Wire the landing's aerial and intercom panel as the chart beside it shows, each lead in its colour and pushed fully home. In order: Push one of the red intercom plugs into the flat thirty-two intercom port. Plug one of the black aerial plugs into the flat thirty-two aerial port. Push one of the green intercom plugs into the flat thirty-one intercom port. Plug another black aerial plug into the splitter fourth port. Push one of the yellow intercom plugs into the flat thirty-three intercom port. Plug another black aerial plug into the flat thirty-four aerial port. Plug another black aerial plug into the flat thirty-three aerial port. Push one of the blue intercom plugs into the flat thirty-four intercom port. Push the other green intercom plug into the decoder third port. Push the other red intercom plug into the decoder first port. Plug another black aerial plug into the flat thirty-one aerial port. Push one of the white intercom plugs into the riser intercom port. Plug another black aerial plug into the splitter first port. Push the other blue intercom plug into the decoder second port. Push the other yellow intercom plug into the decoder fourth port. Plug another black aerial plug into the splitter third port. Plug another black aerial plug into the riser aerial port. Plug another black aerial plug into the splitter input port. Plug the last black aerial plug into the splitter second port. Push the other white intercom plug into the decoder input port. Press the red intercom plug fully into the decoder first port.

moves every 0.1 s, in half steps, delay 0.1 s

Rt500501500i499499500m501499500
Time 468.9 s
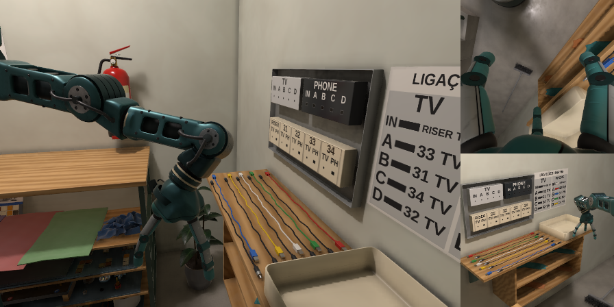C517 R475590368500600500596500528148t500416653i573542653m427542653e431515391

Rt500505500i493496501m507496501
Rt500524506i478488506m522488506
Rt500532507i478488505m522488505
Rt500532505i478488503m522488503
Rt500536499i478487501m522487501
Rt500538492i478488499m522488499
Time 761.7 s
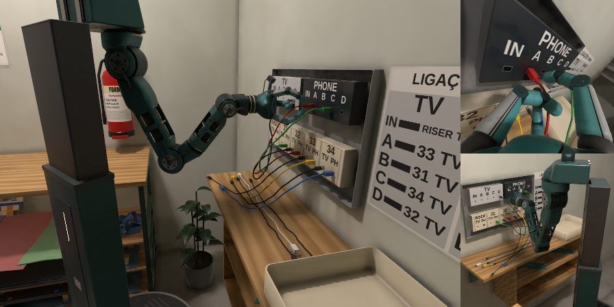C517 R557527461590498457457502410031t500529605i519511650m482511649e451576475

Rt500500501i497498503m503498503
Rm502499502
Rt500501502
hold
hold
R481498512509490498500
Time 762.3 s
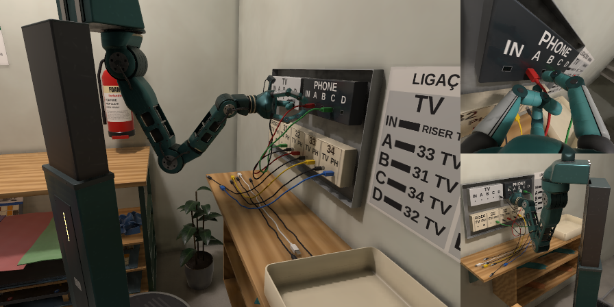C517 R557527461590498457457502410027t500530607i516509653m484509652e451576475

R459498526518480497500
R432506536526470498500
R414516542532464503500
R400534543536462508500
R400550543538462514500
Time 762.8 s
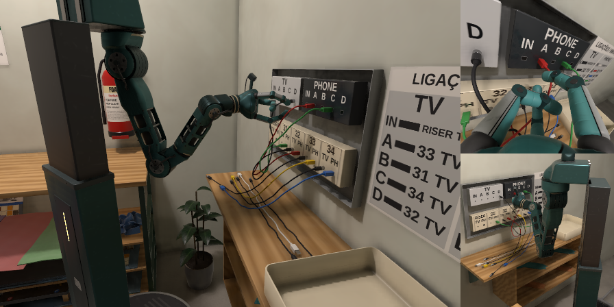C517 R539531471598507482481525405027t500530607i516509653m485509652e436580474

R414566549537464522500
R435576556536464528500
R457588562534464532500
R471594564532466536500
R480598567530468540500
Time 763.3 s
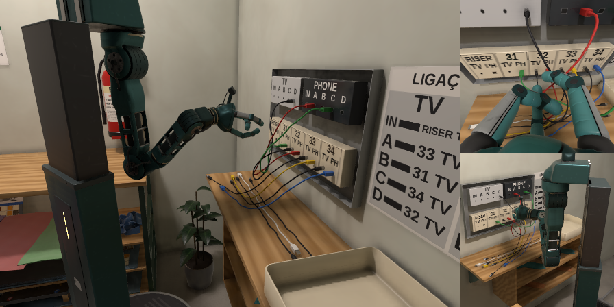C517 R523552487593531519500552415027t500530607i516509653m485509652e419582477

R483600568528468541500
R486602568527468542500
R488604567524470542500
R488604567521472542500
R486604565518474544500
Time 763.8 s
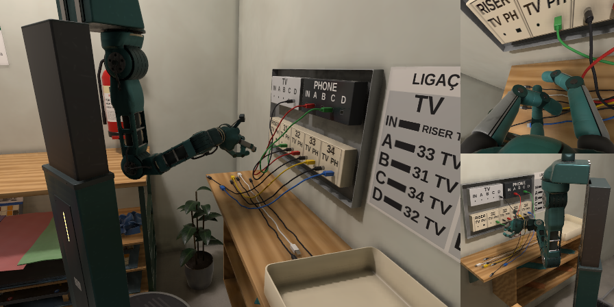C517 R519580506567553552498571430027t500530607i516509653m485509652e419582477

R494604565514476545500
R501600564511480544500
R513596560504484542500
R524586552499488538500
R534566539496494531500
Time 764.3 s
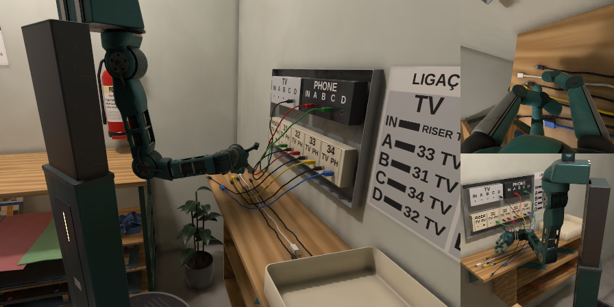C517 R520607523533568566481573434027t500530607i516509653m485509652e432581477

R535544526497498522500
R522522513497500512500
hold
R499500498500500500500
hold
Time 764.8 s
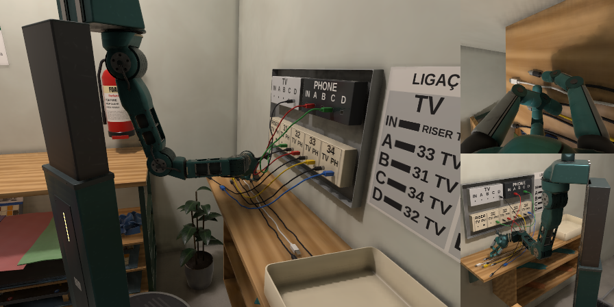C517 R524613527524572565474569433027t500530607i516509653m485509652e440579478

R500500500
R502500503
R505504514499504498500
R505510524499506498500
R502520523
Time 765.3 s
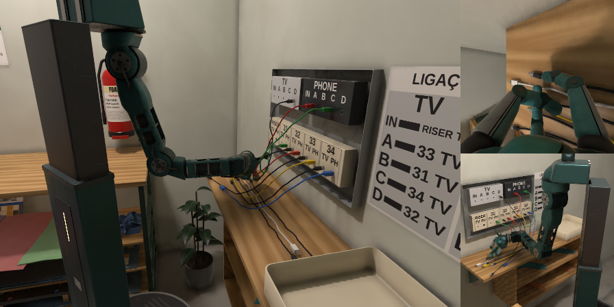C517 R525614529526572564473569433027t500530607i516509653m485509652e440580478

R502528516500504500500
R503530508
R501526502
R500514500
R497512500m499500501
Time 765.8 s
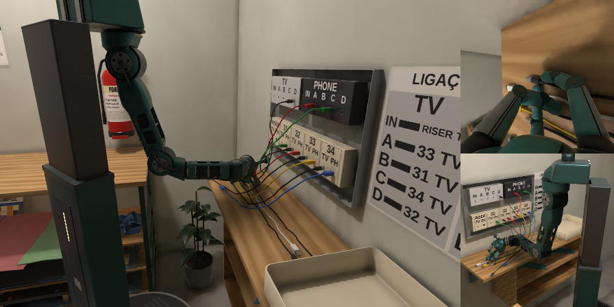C517 R526619531527572564472570434025t500530607i514508652m486508651e440579479

Ri503502502m498501502
Ri504502502m496502503
Ri492495500m508495500
Ri484491492m517490491
Rm515491491
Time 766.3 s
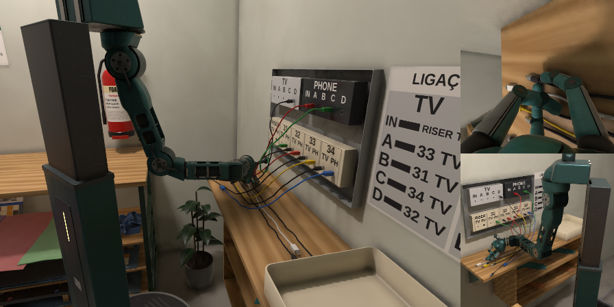C517 R525619531527572564472569434017t500530607i509505651m491505651e440579479

R501506502500500500500i492496495m509495494
Ri493497496m508496495
Ri493498496m508496495
Rt500499498i493498496
Ri493498497
Ri494498497
Ri494499498
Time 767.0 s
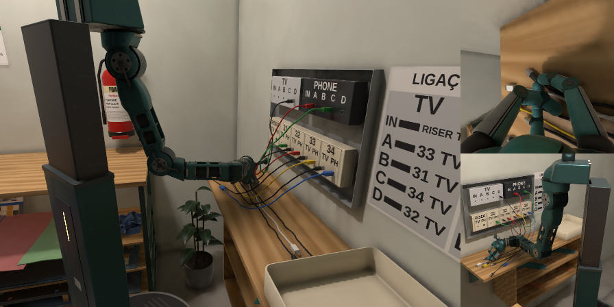C517 R525620531527572564472570434016t500529605i509505650m492505650e440579479

hold
hold
R500496500
R499486498
R493472498t500501502
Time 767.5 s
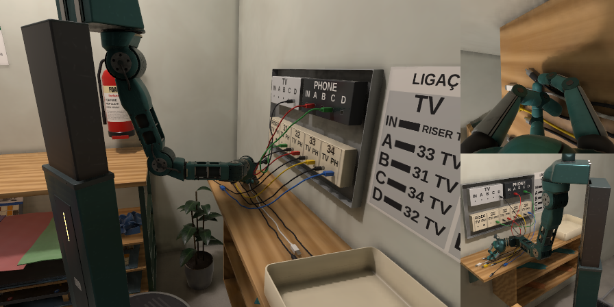C517 R525619531527572564472569434016t500529605i510506651m492505650e439580479

R485462496i491495496m510494494
R474462495t500500499i489494494m511493493
R468468491i488493493m512493492
R478482494m511494493
hold
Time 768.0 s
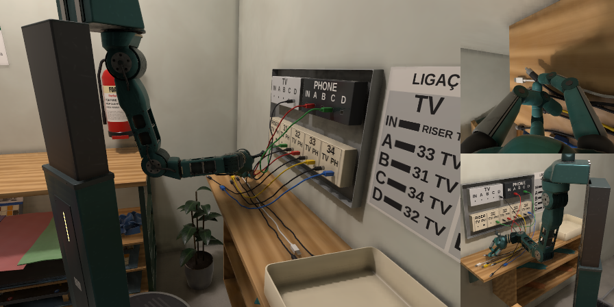C517 R520610530527572564472569434015t500529604i509505651m493504650e433581478

R500500500
hold
R499498498499500498500
R493490490490502497500
R487480482480504497500
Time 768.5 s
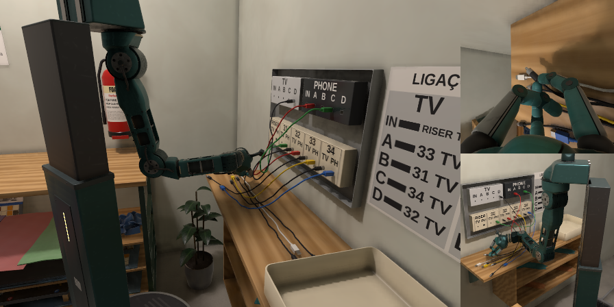C517 R519610529528573563472569433015t500529604i509505651m493504650e432581478

R482470473471508494500
R479460468464514492500
R483448468463522488500
R493438470466526485500
R502432473471530482500
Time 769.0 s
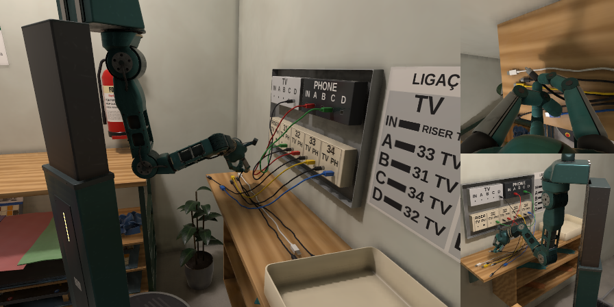C517 R515600521540584536467550420015t500529604i509505651m493504649e424582479

R512430479474534479500
R520432483480536477500
R526434485486536475500
R533438488490536473500
R540440490491536472500
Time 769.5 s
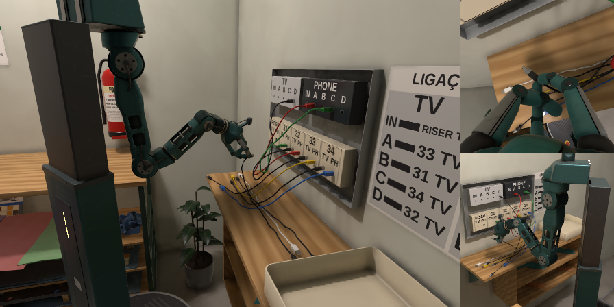C517 R520582515562578505451544424014t500529604i509505651m494504649e425582481

R548448491490534473500
R554458492490534473500
R555470496488532474500
R550480497486526478500
R542488496488520484500
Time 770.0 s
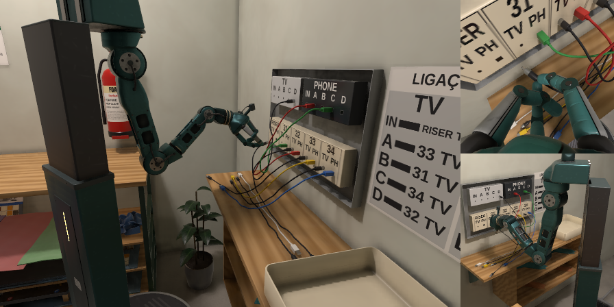C517 R534570512576561477441550436014t500529604i508505651m494504649e433580487

R530494497489514488500
R516498498t500500501
Rt500500502
hold
hold
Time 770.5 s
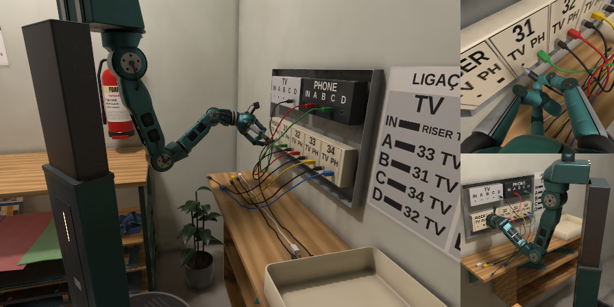C517 R540569512578554467439550438014t500529606i508505651m494504649e436580489

R500500500
R502500499500502500500t500500499
R503502500500506503500
R504504502499512506500
R505504504499514508500
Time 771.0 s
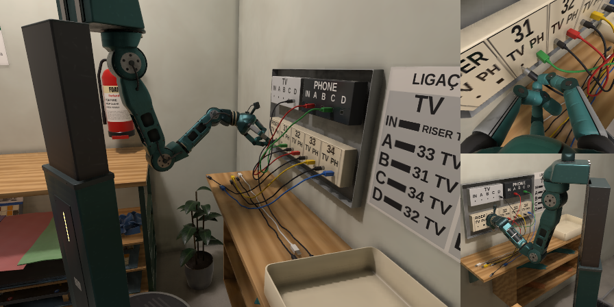C517 R540569511576554465437549440014t500529605i508505651m494504649e437579491

R504504502497516510500
R504504502497516510500
R502502503499514508500
hold
hold
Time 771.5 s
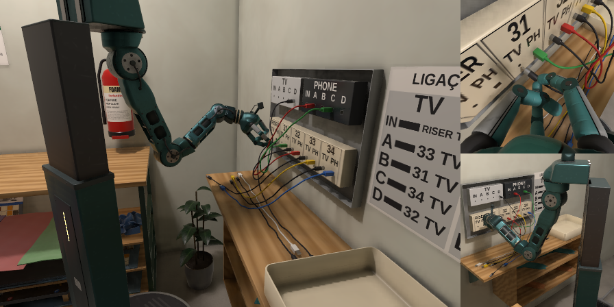C517 R541570512566559455426543448014t500529605i508505651m494504649e443577496

hold
hold
R503498500499504506500
R502496503497508512500
R502494503495508516500
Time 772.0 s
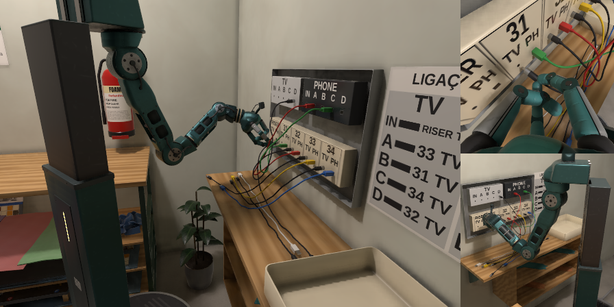C517 R541570512563562452423539450014t500529605i508505651m494504649e445575498

R502496503496508518500
R502496503498508517500
R501496502498508514500
R500498500497504510500
R500498500
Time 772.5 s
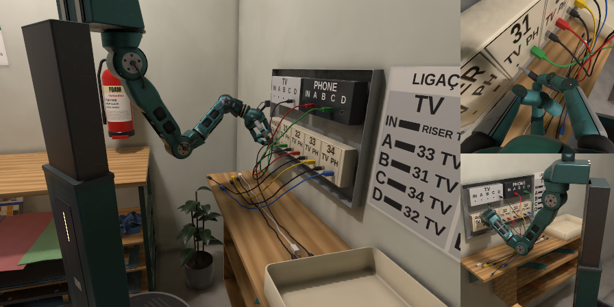C517 R541569512551568447416527454014t500529605i508505651m494504649e452571502

hold
hold
R501498502
R504498505
R506500505500500503500
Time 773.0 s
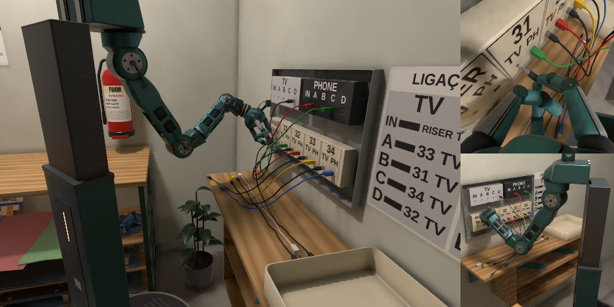C517 R541569513551568447415527454014t500529605i508504651m494504649e452571503

R508500504
R508500501
R510500503
R510500503
R508498501
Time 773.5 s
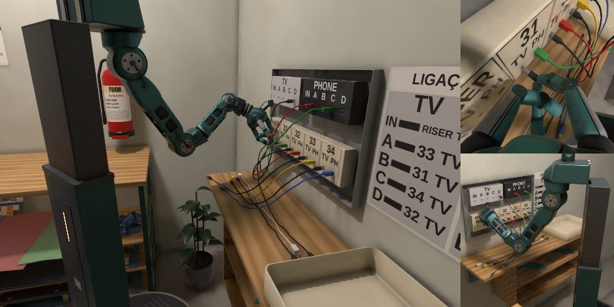C517 R543569513550568446415525454014t500529605i508504650m494504649e454570504

R508498501
R510500503
hold
hold
hold
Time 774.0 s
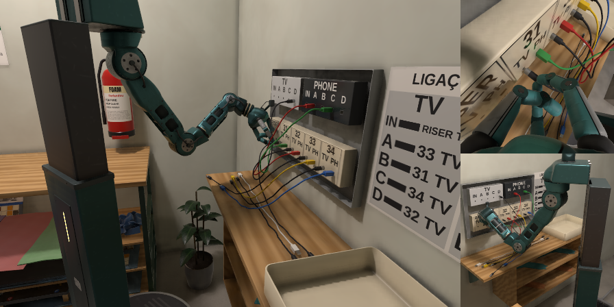C517 R544569513549568446415525454014t500529605i507504650m493504649e455569504

hold
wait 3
R510500500
R516500501
R518500501
R521500504
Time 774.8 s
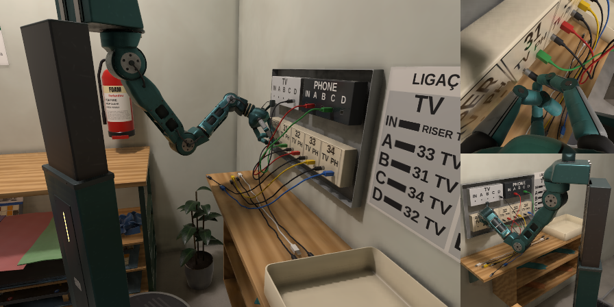C517 R545569513549569446415525454014t500529605i507504650m493504650e456569504

R522500506
R519500506
R518500504
hold
Rt500500501
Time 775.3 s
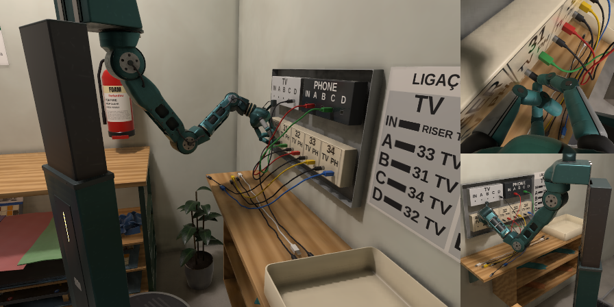C517 R546569514549569446415525454015t500529606i508504650m492504650e457568505

hold
R518502504
hold
R517502502500498497500
R511500502
R506500501
R499500498
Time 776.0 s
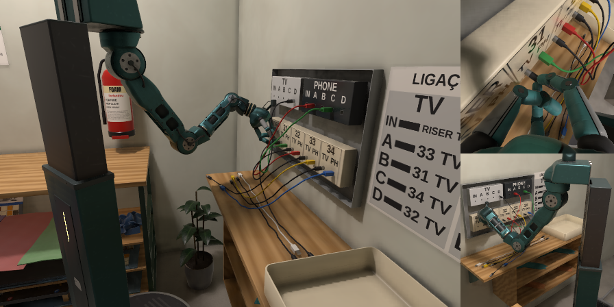C517 R546569514549568446415525454015t500529606i508504650m493504650e456568504

R495500496
R495500496
R496500498
hold
hold
Ri506504499m494503499
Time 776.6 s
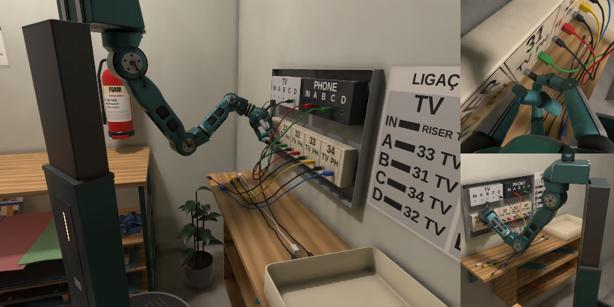C517 R545569513550568447415526454014t500529606i507504650m493504650e455569504

Rt500500498i509505499m491505499
hold
Ri511506501m489506501
Ri505503503m495503503
Rt500500501i502501503m498501503
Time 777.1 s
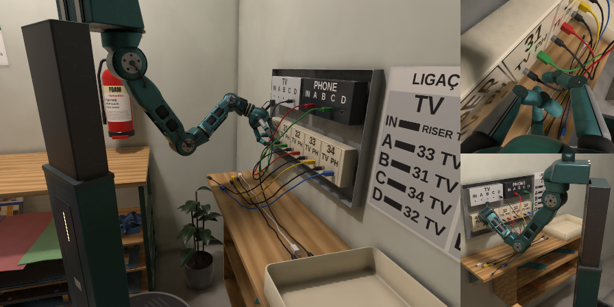C517 R545569513550568447415526454031t500529604i518511650m482511649e455569504

hold
Rt500500502i498499501
Rm501499501
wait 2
R489494506512498503500
R477488510523494508500
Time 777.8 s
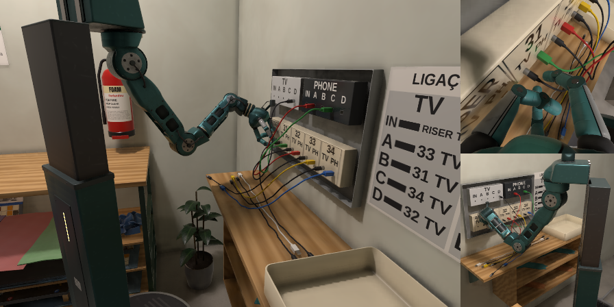C517 R544569514550570449415527454029t500529606i517510652m483510652e455569504

R462482516531486512500
R451482522538480514500
R448488524539472516500
R448498524536466518500
R452514526532460519500
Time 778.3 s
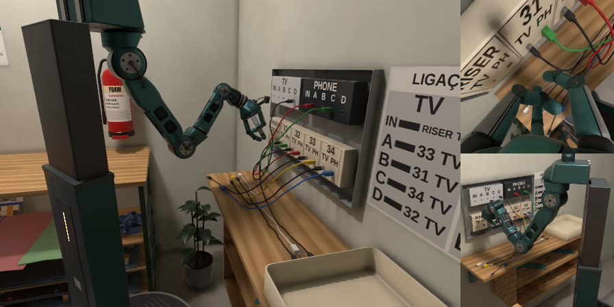C517 R532566521547587484422532446029t500529606i517510652m483510652e454571499

R456528528526456518500
R460540527525454516500
R464546525526452515500
R462552523527454512500
R462558523530456510500
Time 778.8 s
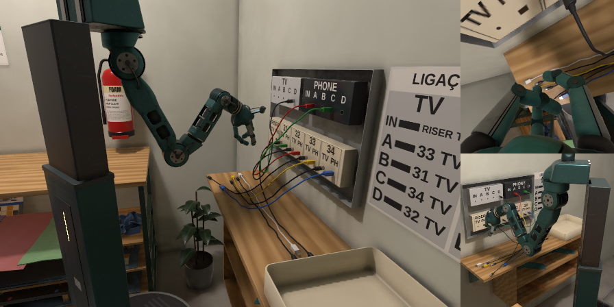C517 R521576529533592522444538426029t500529607i517510652m483510652e448576488

R464564525536460511500
R466564525540466510500
R468568527543472508500
R470572527545476506500
R477576530540480503500
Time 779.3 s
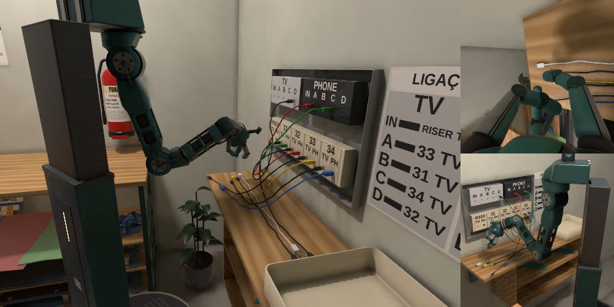C517 R512593537515578560463561430029t500529606i517510652m483510652e435581480

R486580531532482496500
R496576531518480487500
R506564525504478479500
R514546519498480477500
R514532512496486481500
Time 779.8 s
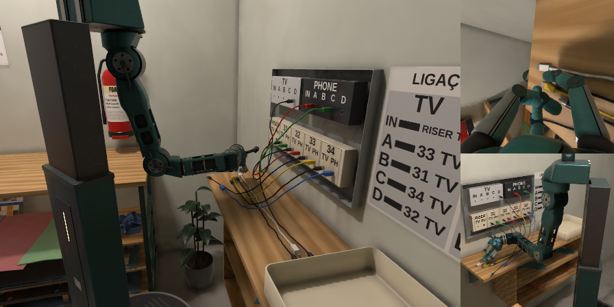C517 R511611544511568573483573434029t500529606i517510652m483510652e437580481

R509516506497492490500
hold
hold
hold
Ri503502500m497502500
hold
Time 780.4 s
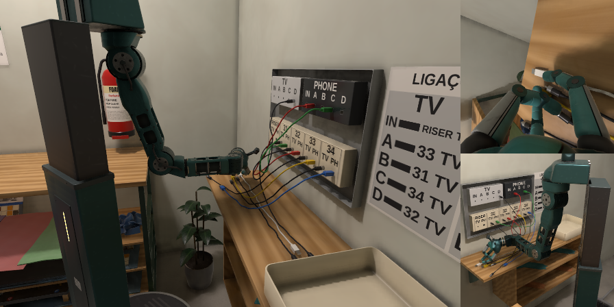C517 R513613545511568572489573433029t500529606i517510652m483510652e439580481

hold
hold
hold
hold
hold
hold
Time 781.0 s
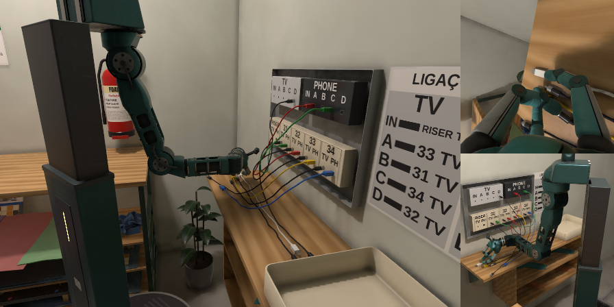C517 R513613545511568572489573433034t500529606i520512652m480512652e439580481

hold
R504500515499498498500
R507504530499496498500
R507514532
R505524524500498500500
R502530513
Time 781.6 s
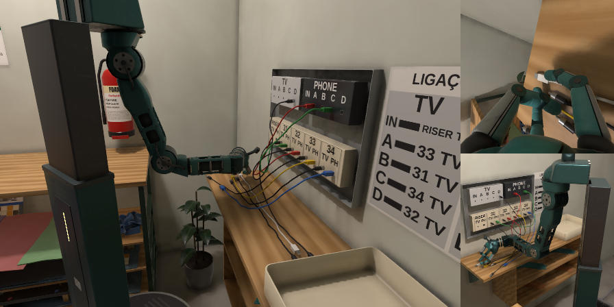C517 R514615550510568572491573432034t500529607i520512652m480512652e443579483

R502530506
R500524500
R502522499m495503502
Rm490506504
Rm485509505
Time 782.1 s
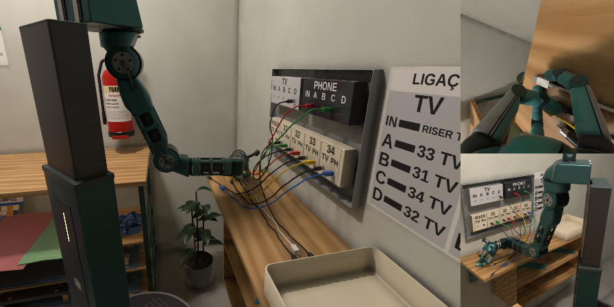C517 R514617551509568573490573433030t500529606i520512652m484509651e444578484

Rm482510505
R500520497m481511505
R498518497m480511504
R498514497
Rm484509502
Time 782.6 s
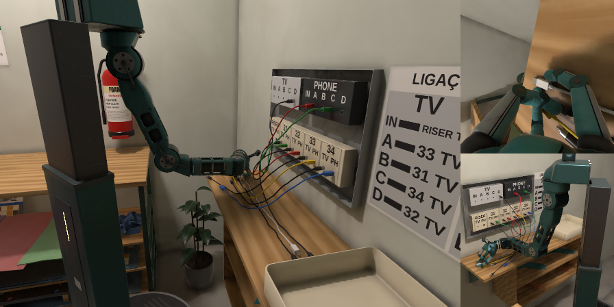C517 R515617552510568572490573433035t500529606i520512652m478513654e444578484

R495514496m487508502
Rm490506501
Rm493504501
Ri497498500m493504500
Ri487493497m499500500
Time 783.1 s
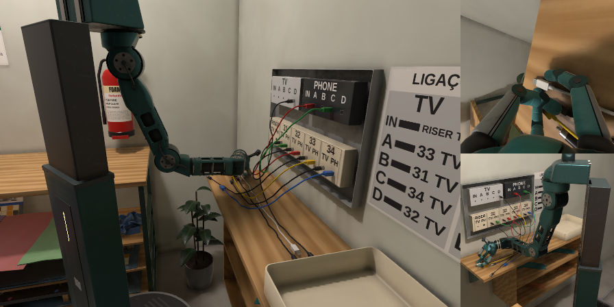C517 R515617552510568572490573433035t500529607i520512652m478513652e444578484

Rm510494500
Ri487492496
Ri487492495
Ri487492494
Ri486492493m506496498
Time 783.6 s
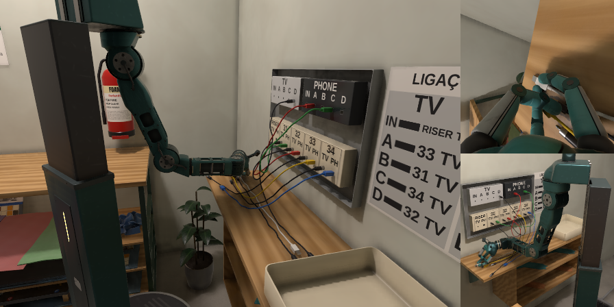C517 R514617551510568572490573432022t500529606i508504651m483510654e444578483

Ri484491490
Ri483490488m507496498
Ri483490487
hold
hold
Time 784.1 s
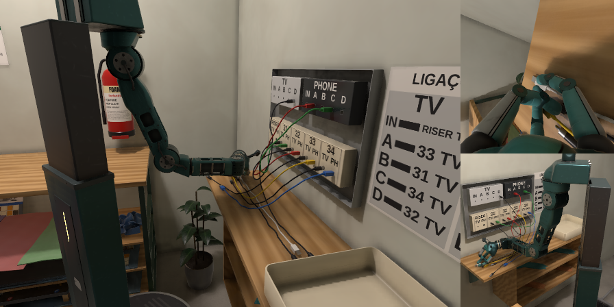C517 R514617551510568573491573433021t500529606i506504651m482510655e444578483

R497502500
R497492500
R494478499
R490468497t500500498i498499498
R484464495t500500499
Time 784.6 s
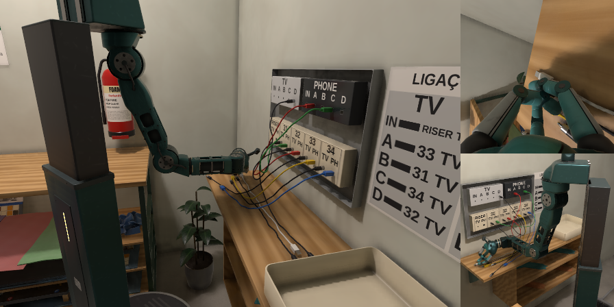C517 R513613551510569572491573432018t500529606i492496641m489507653e442579483

R480466493
R485480494t500500501i505503504
R493494498t500500501
hold
R501500502
